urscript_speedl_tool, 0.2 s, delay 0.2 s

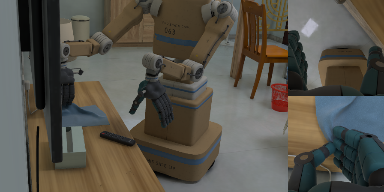R -376 738 1779, -1 100 0, 43 0 -90, 0, tips 0 -15 180, 43 4 184, 14 4 183, -14 4 184, -43 4 183. L 73 733 1661, 2 100 5, -89 0 46, 156, tips 0 97 180, 43 -93 183, 14 -93 183, -14 -93 183, -43 -93 183. Camera 1268, 2 36 93, 100 -6 0

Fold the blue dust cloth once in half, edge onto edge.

speedl(in_tool([-0.030, 0.131, -0.003, -0.13, -0.15, 0.37]), a=5) # right
rq_move(255) # right
set_thumb([0.000, 0.000, 0.000]) # right
set_index([0.000, 0.000, 0.000]) # right
set_middle([0.000, 0.000, 0.000]) # right
set_ring([0.000, 0.000, 0.000]) # right
set_little([0.000, 0.000, 0.000]) # right
speedl(in_tool([0.000, 0.000, 0.000, 0.00, 0.00, 0.00]), a=5) # left
rq_move(0) # left
set_thumb([0.000, 0.000, 0.000]) # left
set_index([0.000, 0.000, 0.000]) # left
set_middle([0.000, 0.000, 0.000]) # left
set_ring([0.000, 0.000, 0.000]) # left
set_little([0.000, 0.000, 0.000]) # left
